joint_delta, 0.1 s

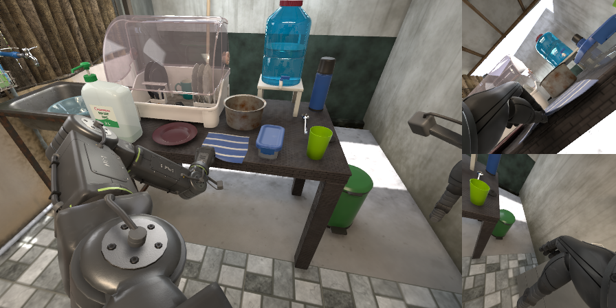R joints 123 9 -99 94 -95 81 -94, 499 70 254, 0 0 -100, 100 0 0, 81, tips 13 -10 103, 18 89 104, 3 90 105, -11 90 102, -24 88 86. L joints 70 97 -117 104 -35 -65 141, 401 642 16, 54 55 -64, -45 -46 -77, 0, tips 12 -35 106, 14 -44 106, 5 -37 54, -8 -34 48, -18 -34 44. Torso joints 539. Camera 101 75 504, 45 67 -60, 83 -56 0

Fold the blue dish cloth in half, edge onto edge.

L506514516508528539472500t502483494i503516493m500500499r500500499l500500500
